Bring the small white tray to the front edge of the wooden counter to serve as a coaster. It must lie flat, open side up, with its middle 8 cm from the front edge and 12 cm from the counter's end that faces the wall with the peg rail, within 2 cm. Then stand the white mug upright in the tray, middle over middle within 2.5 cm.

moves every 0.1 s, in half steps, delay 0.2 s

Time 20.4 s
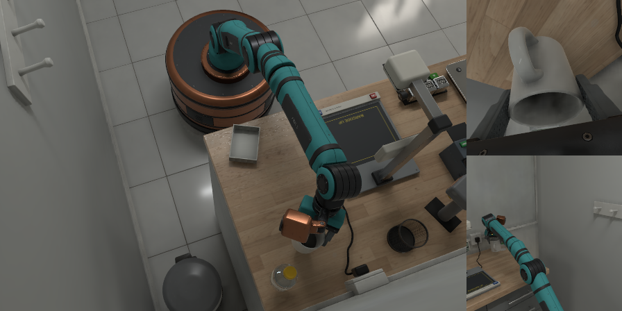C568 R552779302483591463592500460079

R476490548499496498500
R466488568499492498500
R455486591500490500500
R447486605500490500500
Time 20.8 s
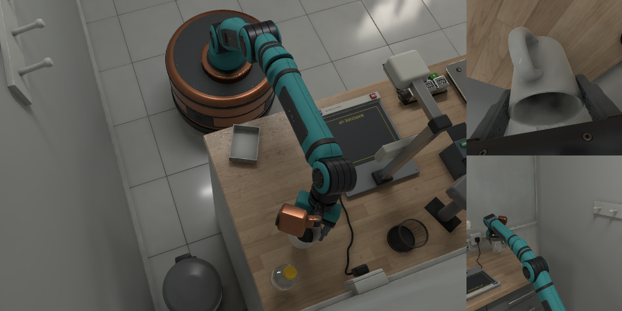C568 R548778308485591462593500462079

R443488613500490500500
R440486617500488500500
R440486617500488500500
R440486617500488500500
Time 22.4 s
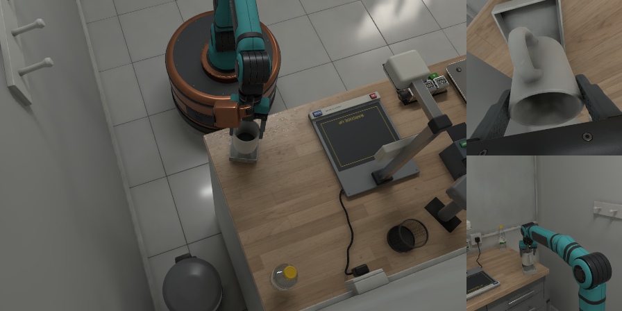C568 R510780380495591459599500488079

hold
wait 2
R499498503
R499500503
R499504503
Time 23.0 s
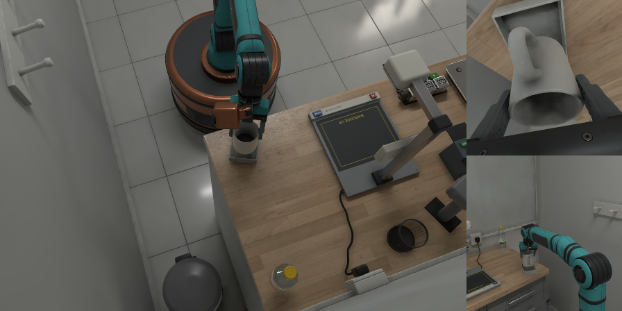C568 R510781380495591460599500487079

R501506502
R501508502
R501508502
R500508504
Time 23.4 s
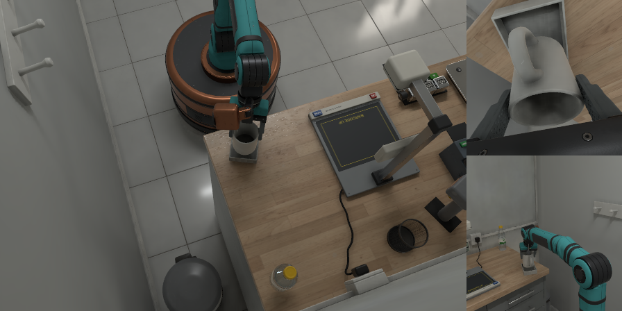C568 R510783380495591460599500487079

R500510504
R500510504
R501510502
R501508502
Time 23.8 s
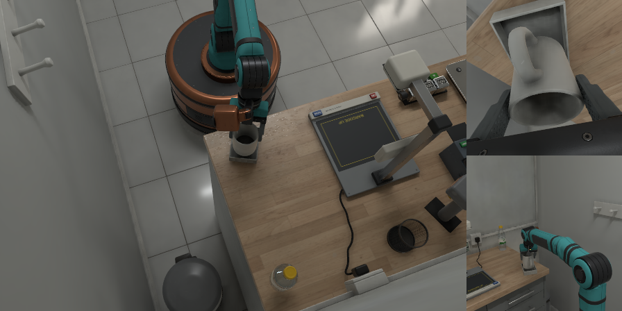C568 R510786380495591459599500487079

R501508502
R499508503
R499508503
R499508503
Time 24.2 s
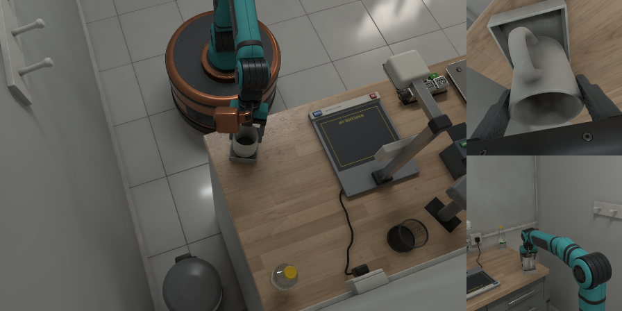C568 R510788380495591460599500487079

R501508502
R499508503
hold
R499496503
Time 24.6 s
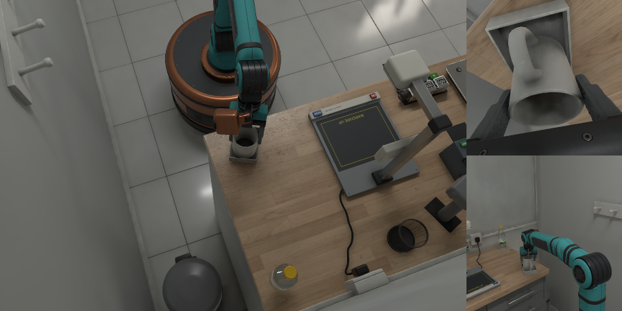C568 R510790380495591459599500487079

R501496502
hold
hold
hold
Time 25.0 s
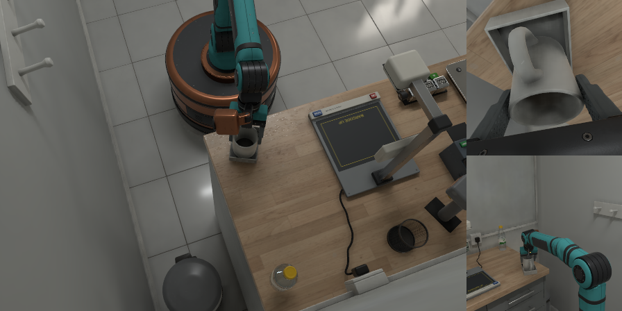C568 R510790380495591460599500487079

hold
R499498503500500500531
hold
hold
hold
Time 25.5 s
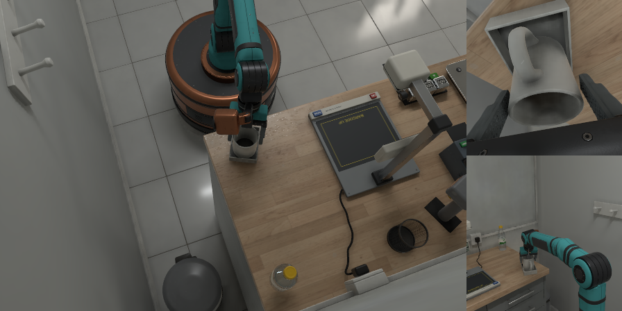C568 R510790380495591459599500487109

R501496502
R501490506
R501482509
R502466518
R502452522
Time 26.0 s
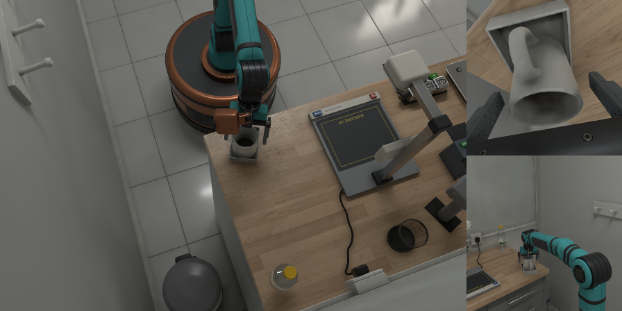C568 R510789380495591460599500487110

R506430532
R505416539
R506404543
R505406542
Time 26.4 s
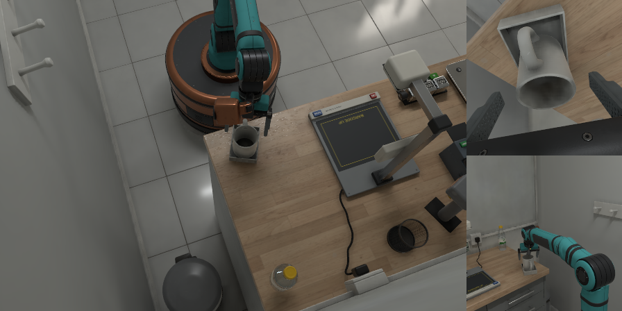C568 R511778385495591459599500487110

R504416537
R506430532
R503452524
R502466515
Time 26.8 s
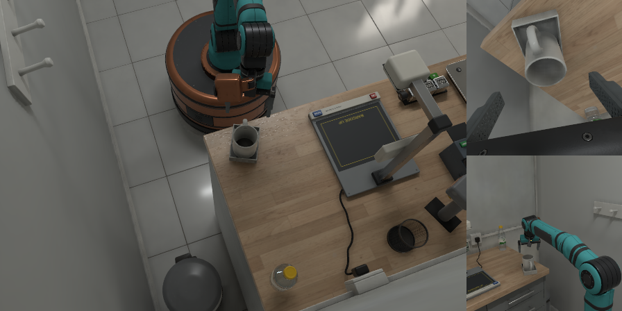C568 R512762392495591459599500487110

R501482509
hold
hold
hold
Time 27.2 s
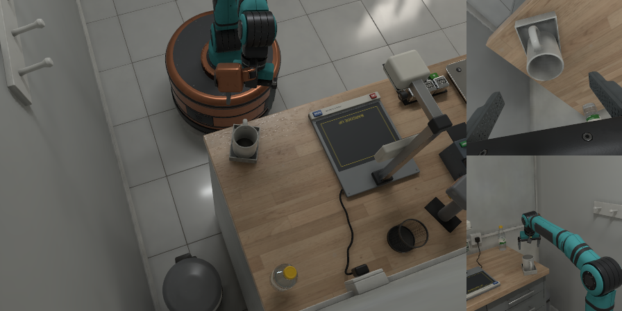C568 R512758394495591460599500487110

hold
hold
hold
hold
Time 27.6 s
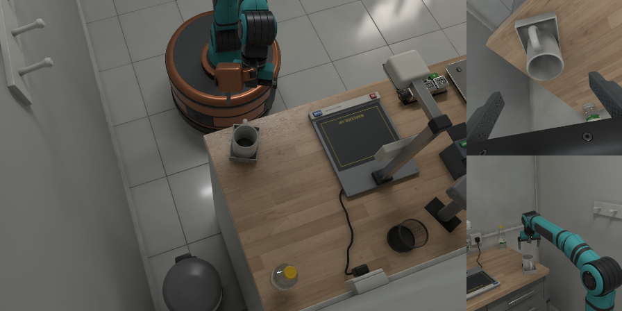C568 R512758394495591460599500487110

hold
hold
hold
hold
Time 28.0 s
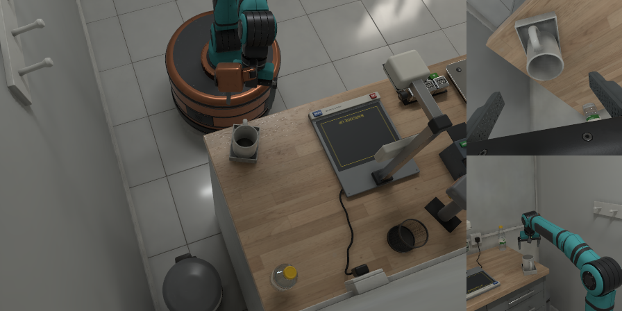C568 R512758394495591460599500487110

done
